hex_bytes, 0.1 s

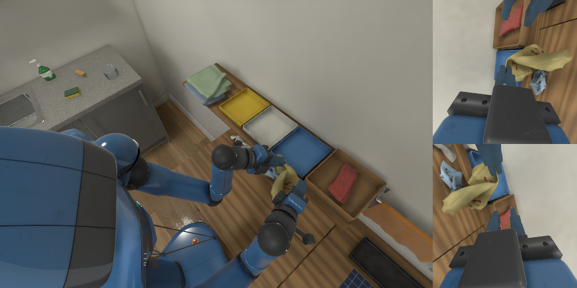R 205 664 246, 53 43 73, 42 -88 21, 25. L 164 672 345, 86 49 15, -44 85 -28, 2. Base. Camera 1138, -7 84 54, 100 9 0

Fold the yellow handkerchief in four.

79D7A67BD84082689CADF7FB85580D7E17CA772FC9800800800
